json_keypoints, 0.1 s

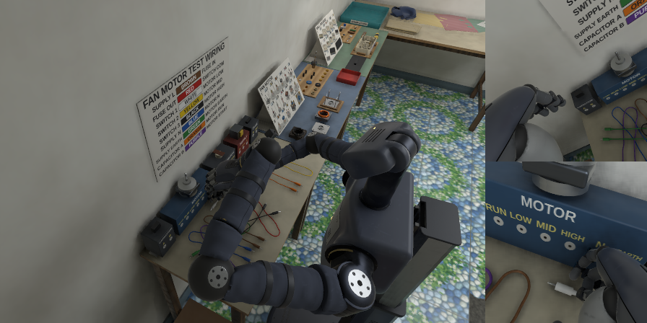R 599 -165 22, 5 42 -91, 99 -12 0, 37, tips 15 11 112, 15 82 113, 6 44 74, -10 40 66, -21 40 59. L 438 51 447, 0 0 -100, -100 0 0, 96, tips 15 12 123, 21 -106 124, 4 -106 125, -13 -107 122, -28 -104 102. Camera 187 613 1166, 25 -66 -70, -93 -37 1
{"right": {"points": [593.5, -215.3, 130.7, 570.8, -161.3, 22.2, 627.3, -167.9, 22.0], "thumb": [14.7, 11.2, 112.3], "index": [14.8, 82.4, 113.2], "middle": [6.2, 43.8, 74.2], "ring": [-10.0, 40.0, 66.3], "little": [-21.1, 39.6, 59.1]}, "left": {"points": [438.3, 50.6, 566.7, 380.2, 50.5, 446.7, 496.2, 50.6, 446.7], "thumb": [15.0, 12.0, 123.1], "index": [21.1, -105.6, 124.2], "middle": [4.0, -106.2, 125.3], "ring": [-12.6, -106.9, 121.5], "little": [-28.2, -104.3, 102.2]}}

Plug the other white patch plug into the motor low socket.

{"right": {"points": [594.7, -214.6, 119.6, 572.1, -160.8, 10.9, 628.9, -167.5, 10.8], "thumb": [14.7, 11.1, 112.2], "index": [14.6, 82.2, 113.2], "middle": [6.2, 43.6, 74.0], "ring": [-10.0, 40.0, 66.0], "little": [-20.9, 39.6, 59.3]}, "left": {"points": [438.4, 50.7, 566.6, 380.3, 50.6, 446.6, 496.3, 50.7, 446.6]}}
